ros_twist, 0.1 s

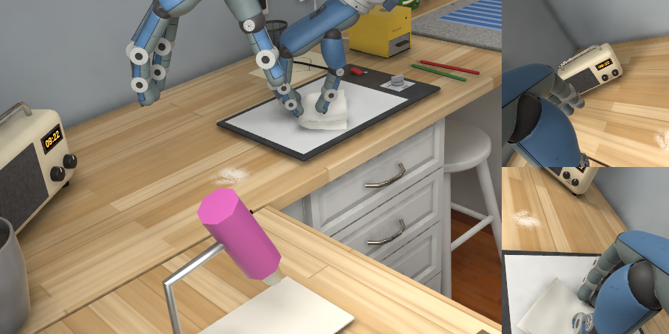R 666 -285 799, 5 1 -100, 100 8 5, 25, tips 28 53 196, 37 102 198, 7 105 199, -22 104 194. L 792 80 1011, 0 0 -100, -100 0 0, 154, tips 27 17 196, 37 -167 198, 7 -168 200, -22 -169 194. Camera 619 1021 1368, 13 -87 -47, -99 -8 -11

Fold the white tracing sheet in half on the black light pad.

right_twist: {linear: {x: 0.000, y: 0.000, z: 0.000}, angular: {x: 0.00, y: 0.00, z: 0.00}}
right_gripper: {position: 0.022}
right_thumb: {thumb_x: -0.004, thumb_y: -0.061, thumb_z: 0.014}
right_index: {index_x: 0.000, index_y: 0.021, index_z: 0.012}
right_middle: {middle_x: 0.000, middle_y: 0.014, middle_z: 0.004}
right_ring: {ring_x: 0.000, ring_y: 0.022, ring_z: 0.000}
left_twist: {linear: {x: 0.000, y: 0.000, z: 0.000}, angular: {x: 0.00, y: 0.00, z: 0.00}}
left_gripper: {position: 0.154}
left_thumb: {thumb_x: 0.000, thumb_y: 0.000, thumb_z: 0.000}
left_index: {index_x: 0.000, index_y: 0.000, index_z: 0.000}
left_middle: {middle_x: 0.000, middle_y: 0.000, middle_z: 0.000}
left_ring: {ring_x: 0.000, ring_y: 0.000, ring_z: 0.000}
